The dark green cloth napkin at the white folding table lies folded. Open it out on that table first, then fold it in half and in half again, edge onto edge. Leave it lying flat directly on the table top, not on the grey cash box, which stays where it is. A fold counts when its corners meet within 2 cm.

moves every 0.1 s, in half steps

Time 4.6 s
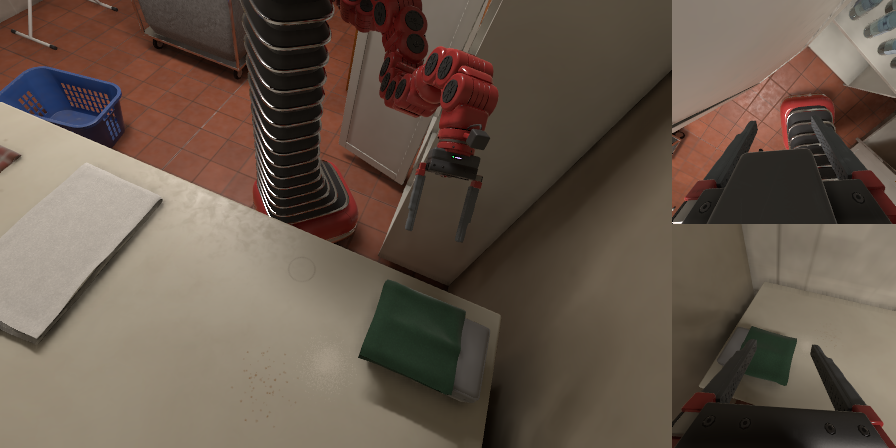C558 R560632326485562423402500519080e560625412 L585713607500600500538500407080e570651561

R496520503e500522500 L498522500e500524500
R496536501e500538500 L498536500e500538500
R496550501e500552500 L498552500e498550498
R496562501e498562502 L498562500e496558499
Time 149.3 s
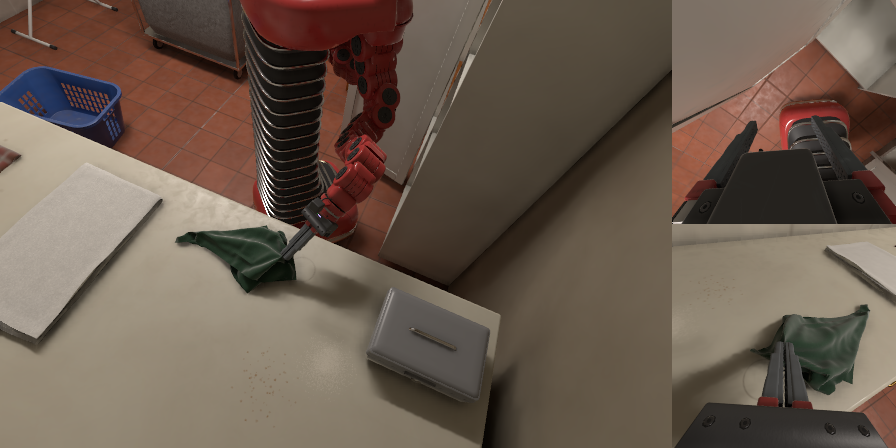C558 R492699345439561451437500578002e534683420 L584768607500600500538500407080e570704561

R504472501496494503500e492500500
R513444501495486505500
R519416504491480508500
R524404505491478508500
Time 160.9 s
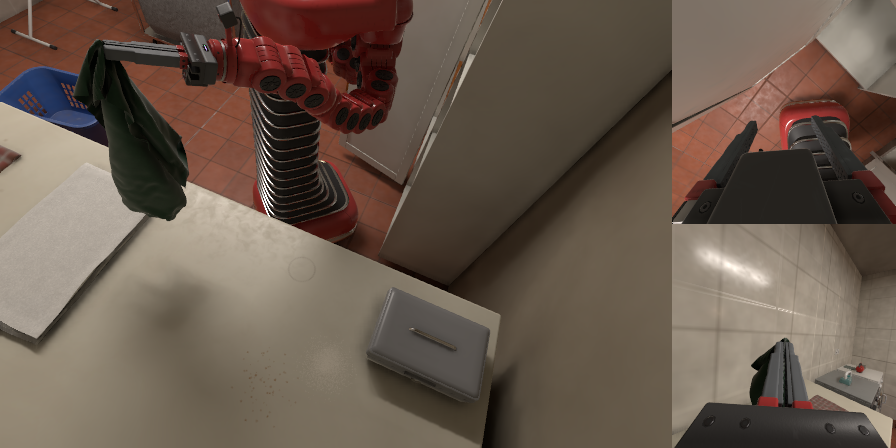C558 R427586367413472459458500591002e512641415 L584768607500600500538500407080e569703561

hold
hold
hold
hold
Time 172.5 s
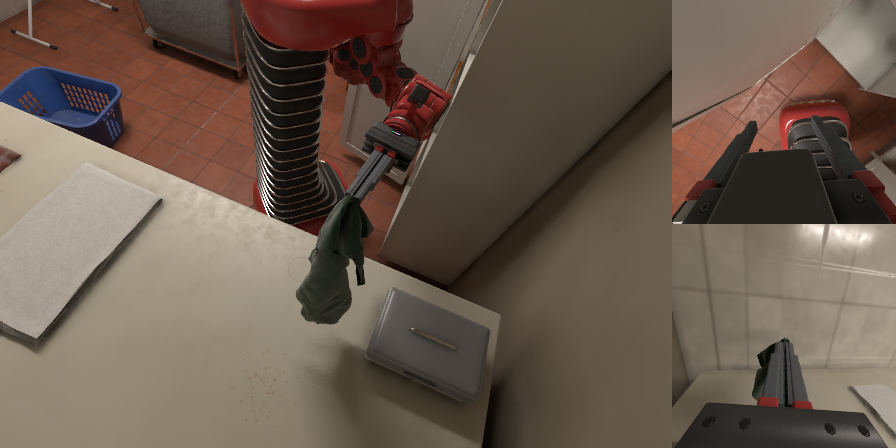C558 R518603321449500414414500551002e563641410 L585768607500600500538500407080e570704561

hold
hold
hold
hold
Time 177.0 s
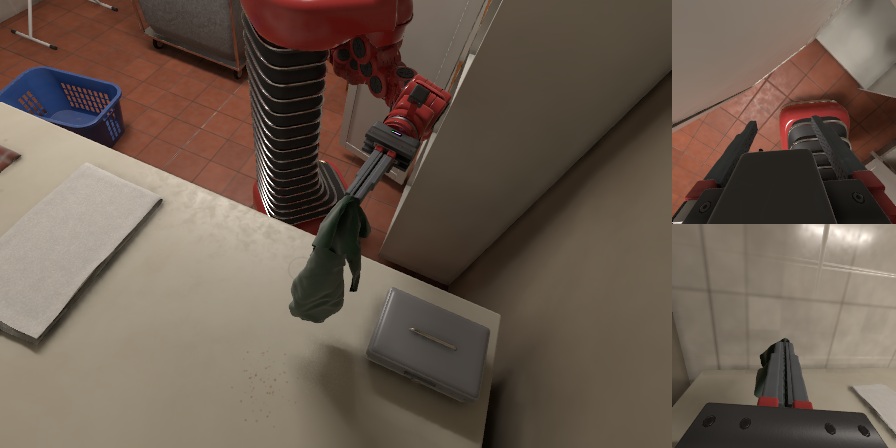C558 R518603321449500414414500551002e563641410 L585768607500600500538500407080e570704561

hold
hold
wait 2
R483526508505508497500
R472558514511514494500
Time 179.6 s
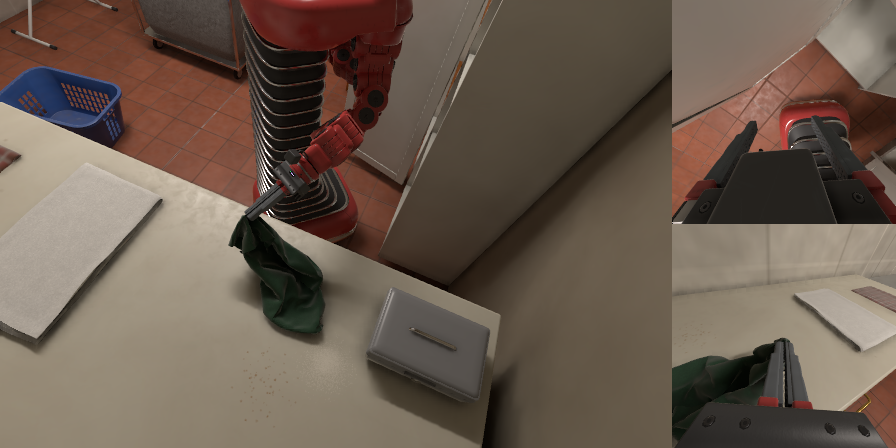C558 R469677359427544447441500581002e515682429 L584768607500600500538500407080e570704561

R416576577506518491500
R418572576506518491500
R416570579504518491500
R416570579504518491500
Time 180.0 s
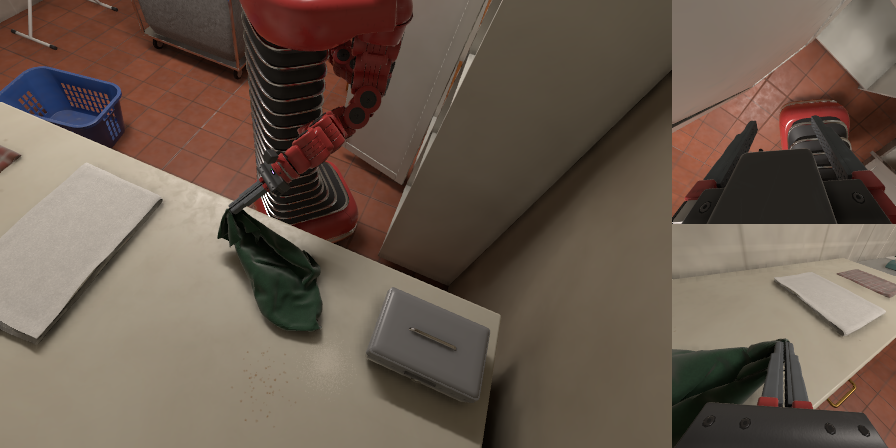C558 R457688370425548455449500586002e506687437 L584768607500600500538500407080e570704561

R415570581504518491500
R417566581504518491500
R418566578504516491500e452522565
R423566573505516493500e457518560
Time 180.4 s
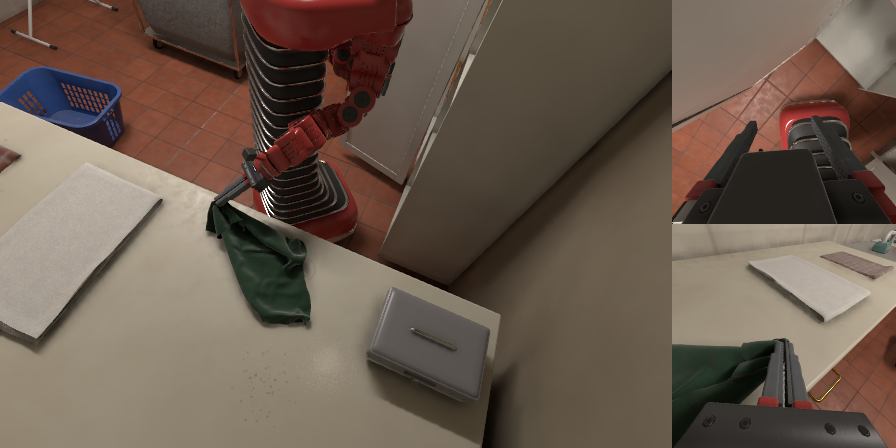C558 R446697380423552462456500590002e498692446 L584768607500600500538500407080e570704561

R437568562503512493500e465522556
R455564546503510493500
R470546531
hold
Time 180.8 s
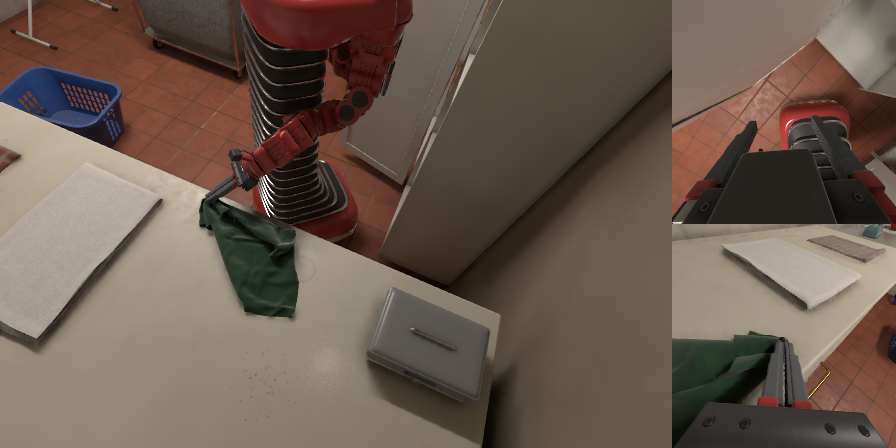C558 R436708390423556469463500593002e494695453 L584768607500600500538500407080e570704561

hold
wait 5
R500500500
hold
hold
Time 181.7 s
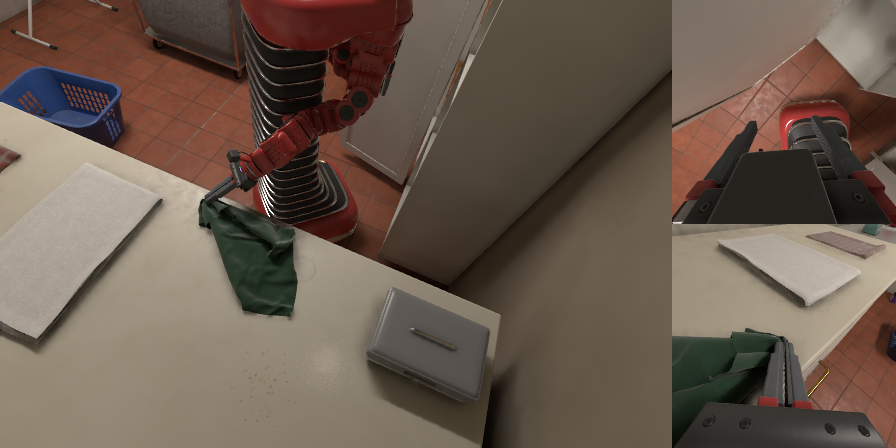C558 R436710391423556469463500593002e494696454 L584768607500600500538500407080e570704561

R500500500500500500524
hold
hold
hold
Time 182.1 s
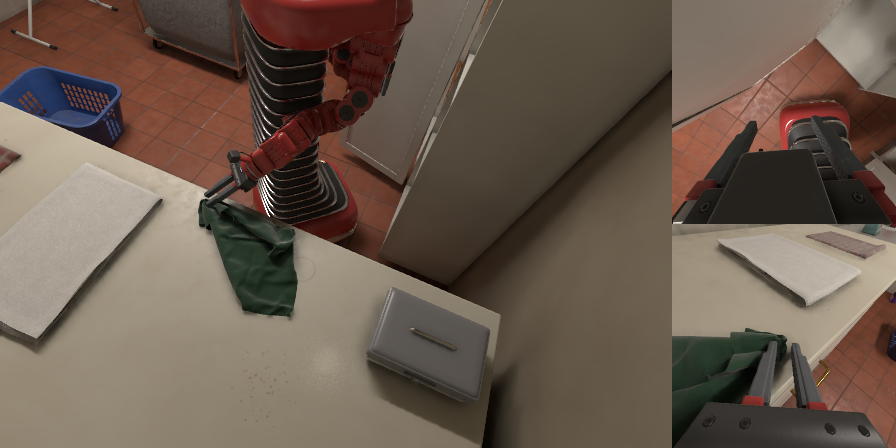C558 R436710391423556469463500593026e494696454 L584768607500600500538500407080e570704561

hold
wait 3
R503472504497500507540
R507444503495500513540
R523416491493498516540
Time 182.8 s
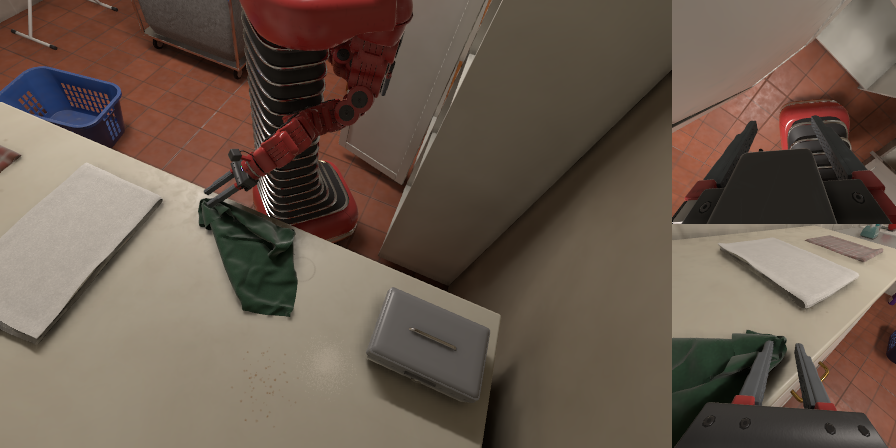C558 R436709391422555469463500593032e494695454 L584768607500600500538500407080e570704561

R539404473493494516540
R560404453496490509527
R573412438499486504500
R583422427500484498500
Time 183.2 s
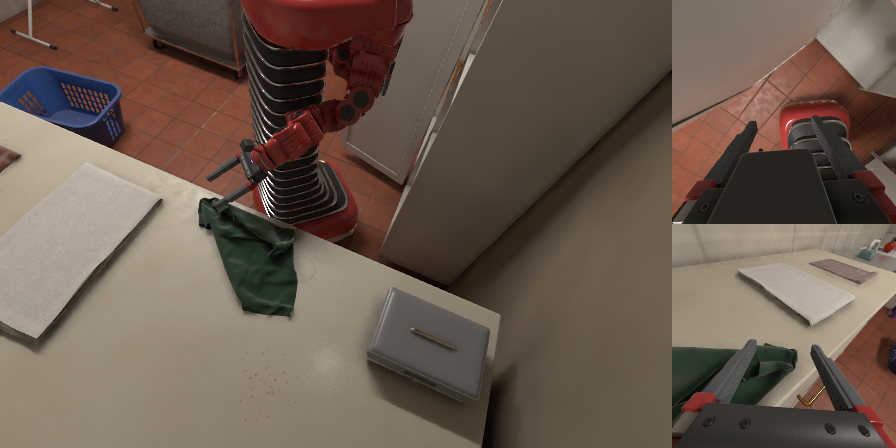C558 R444693385420548464459500591080e496689450 L584768607500600500538500407080e569704561

R590434422503482495500
R597446418506478491500
R603454417509474486500
R606466419511470483500
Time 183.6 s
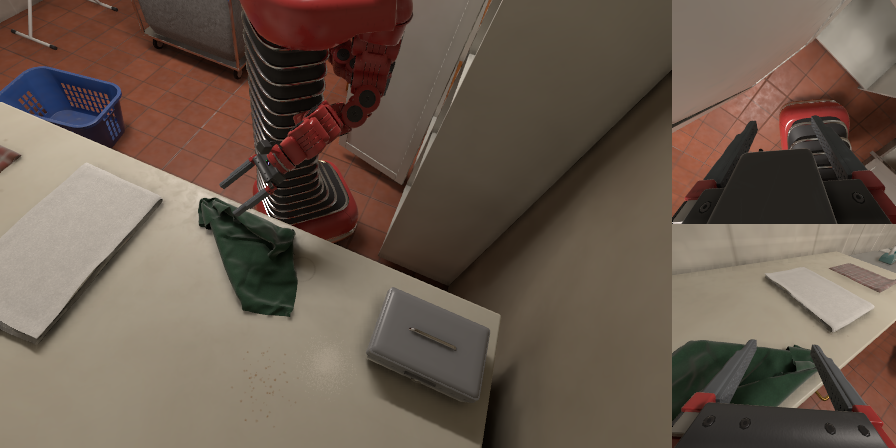C558 R458684373426552457449500586080e504680439 L584768607500600500538500407080e570704561

R602476421512470481500
R592484432513472483500
R580488442511476485500
R553492462508484488500
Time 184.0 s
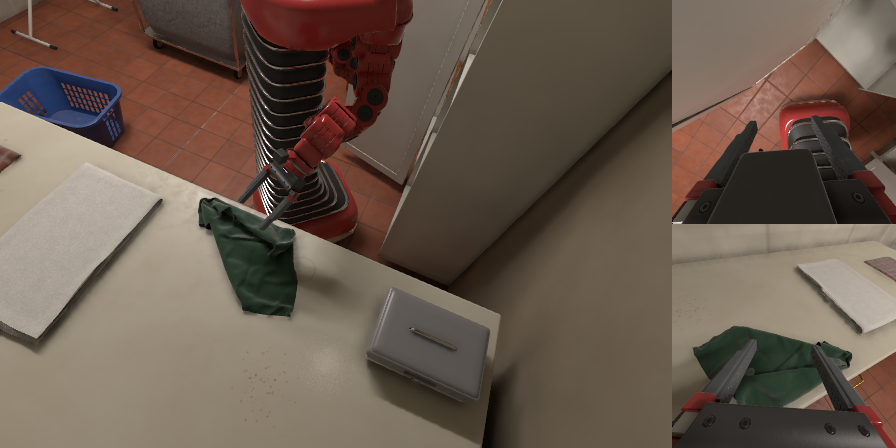C558 R472681361438561451437500578080e512673429 L584768607500600500538500407080e570704561

R528496480
hold
hold
hold
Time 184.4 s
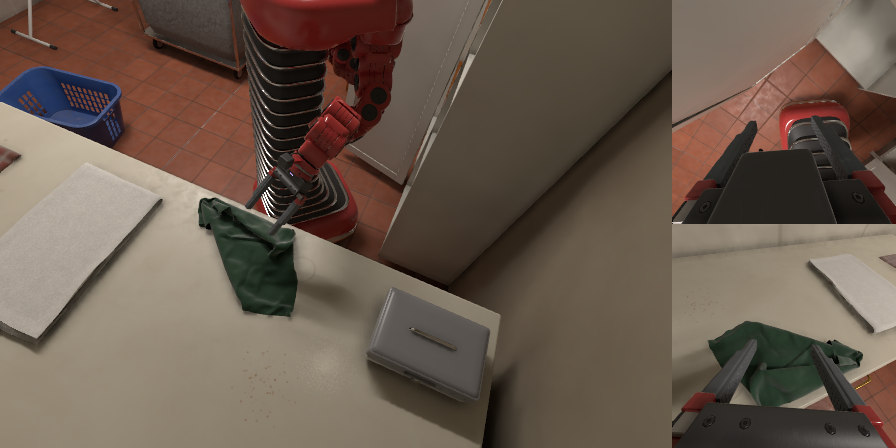C558 R476681358442564450434500575080e514672427 L584768607500600500538500407080e570704561

hold
R498498502
hold
R497496505
hold
R496496503
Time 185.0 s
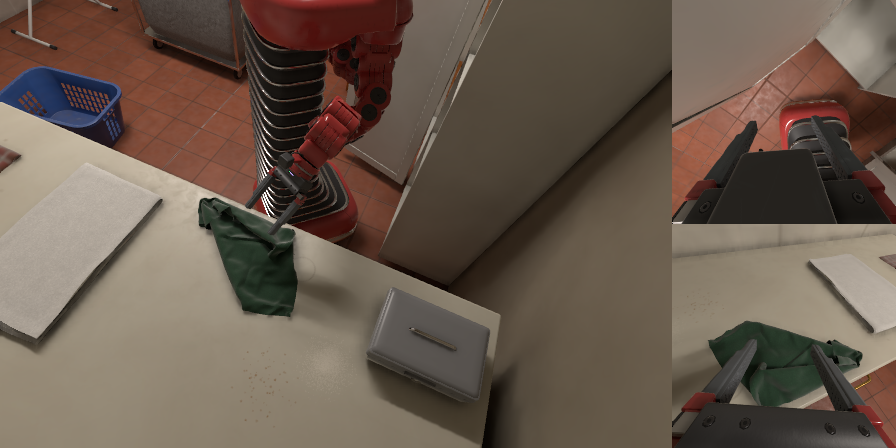C558 R476681359442564450434500575080e514672427 L584768607500600500538500407080e570704561

hold
hold
R506520499500494500460
R516544497500486500460
R526572497500478500460
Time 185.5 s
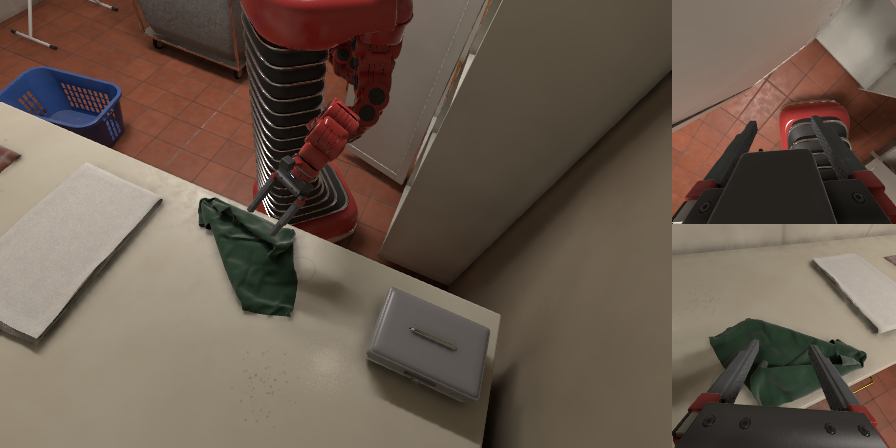C558 R477684358444564448432500573066e513673428 L585768607500600500538500407080e570704561

R532592495500474500460e457566550
R534606495502472498465
R534608495502474498500
R524600497503480495500
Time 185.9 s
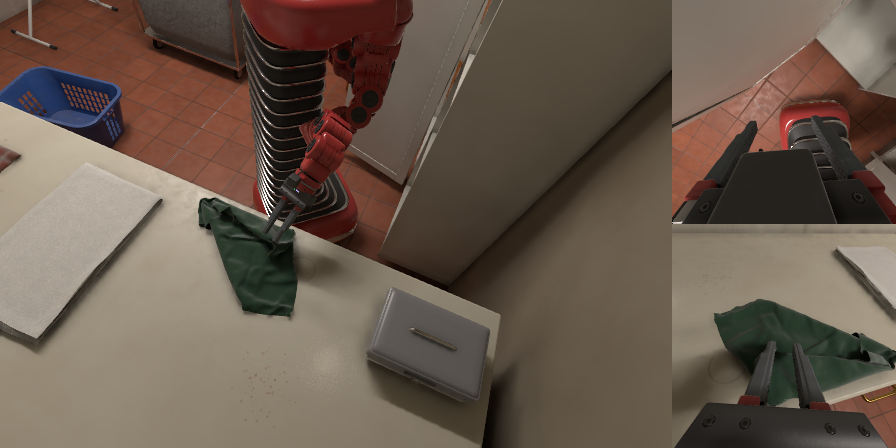C558 R482699357451564441423499563024e508683435 L584768607500600500538500407080e569704561

R514586499505488495500
R504560501
hold
hold
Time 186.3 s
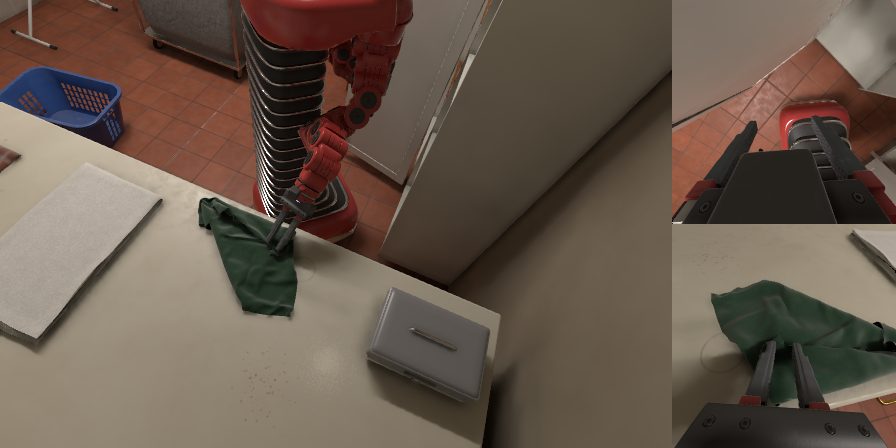C558 R484709357454566441420499560024e507690438 L584768607500600500538500407080e570704561

hold
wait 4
R500498500
hold
hold
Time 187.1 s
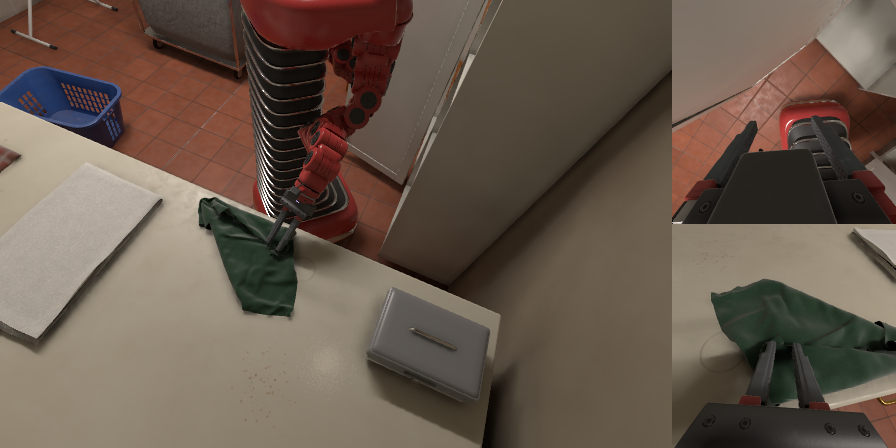C558 R484709357455566441420499560024e507690438 L584768607500600500538500407080e570704561

R498498500
R498498500
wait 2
R498500500
R498502500
R498504500
R498506502
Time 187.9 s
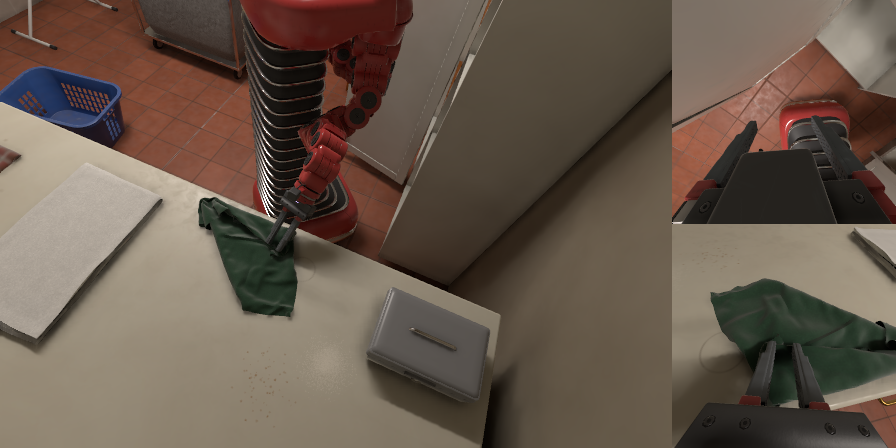C558 R484709357455566441420499560024e507690438 L584768607500600500538500407080e570704561

R498508502
R498508502
R498508500
R498508500
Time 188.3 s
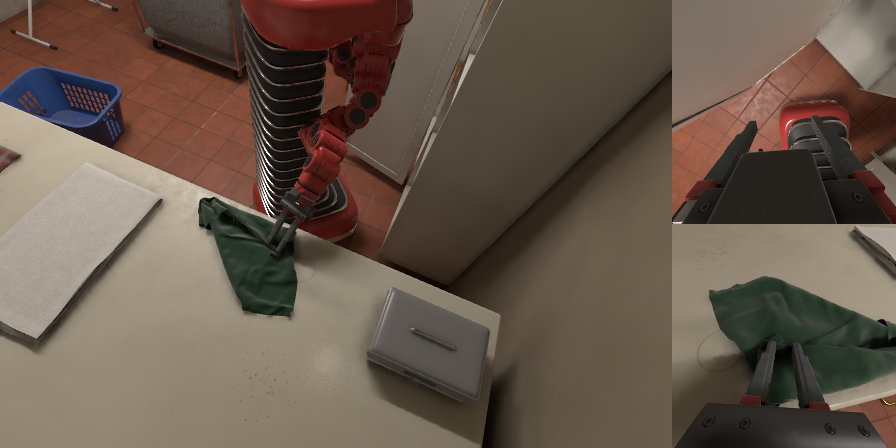C558 R484711357455566441420499560024e507691438 L584768607500600500538500407080e570704561

R500508500
R500508502
R500508502
R498508500
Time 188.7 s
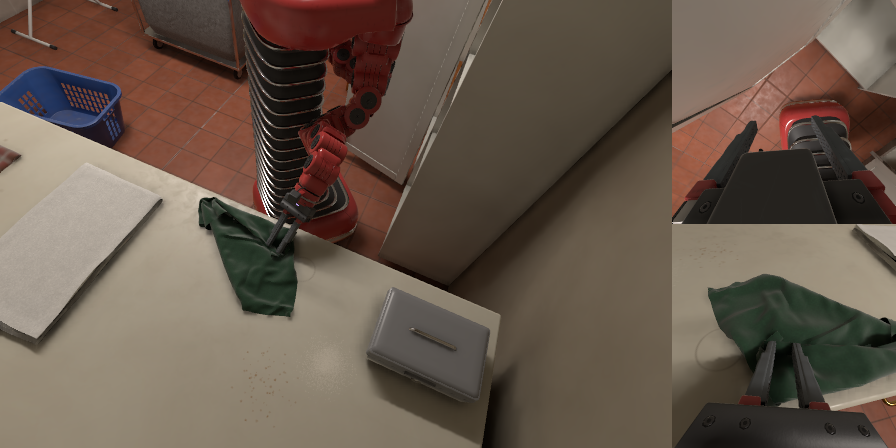C558 R484712357455566440420499560024e507692439 L584768607500600500538500407080e570704561

R498498500
hold
hold
hold
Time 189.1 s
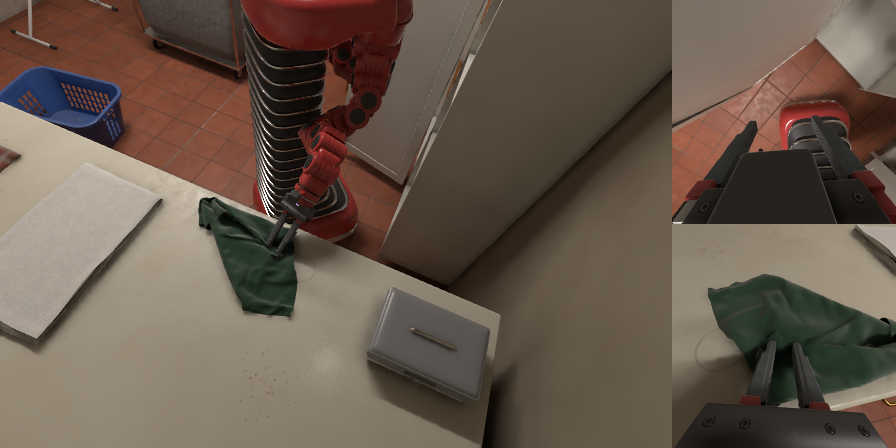C558 R484712357455566441420499560024e507692439 L584768607500600500538500407080e570704561

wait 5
R498500502
hold
hold
R498500500
hold
hold
hold
R498500500500500498494
hold
hold
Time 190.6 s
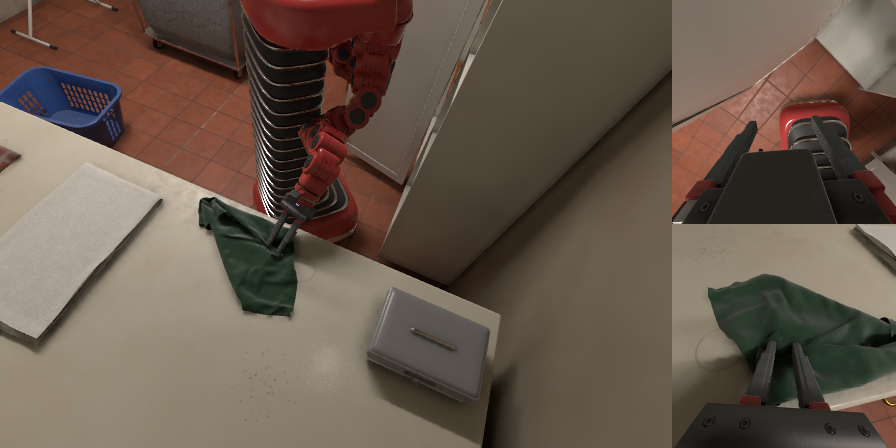C558 R484712357455566440420500560023e507692439 L584768607500600500538500407080e570704561

hold
R498500500500500500494
hold
R498500500500500500496
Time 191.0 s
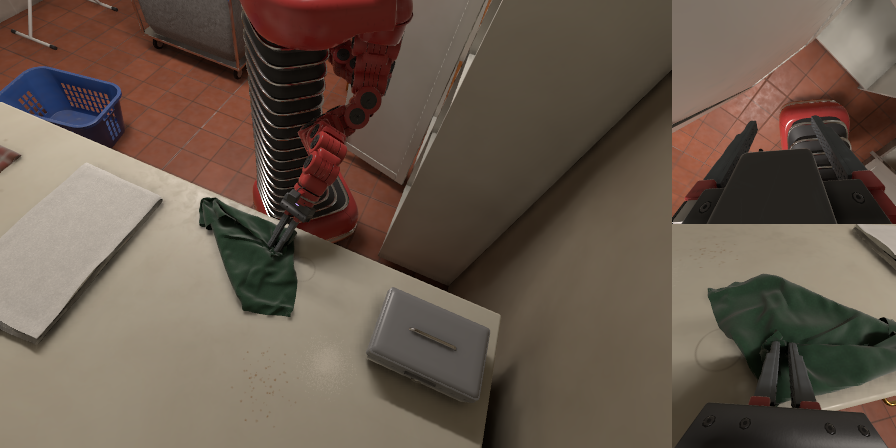C558 R484712357455566440420500560012e507692439 L584768607500600500538500407080e570704561

hold
R498500500500500500497
hold
hold
hold
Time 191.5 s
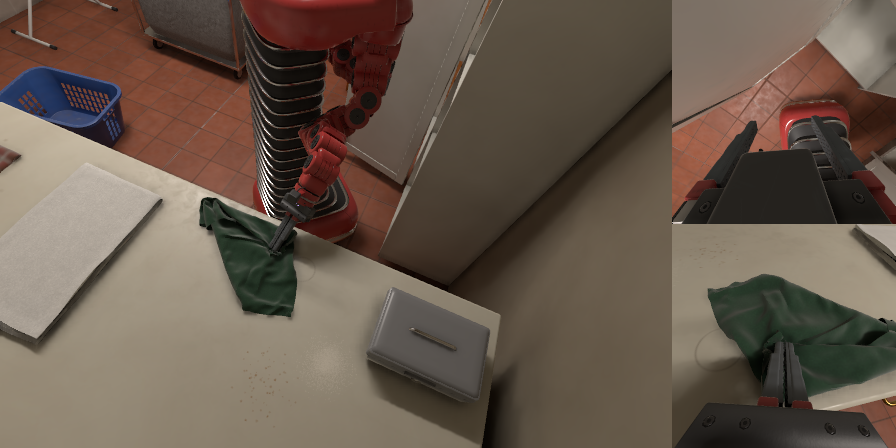C558 R484712357455566440420500560002e507692439 L584768607500600500538500407080e570704561

R495480497498500500497
R490460492496502501500
R485440487495504503500
R483432485495504503504
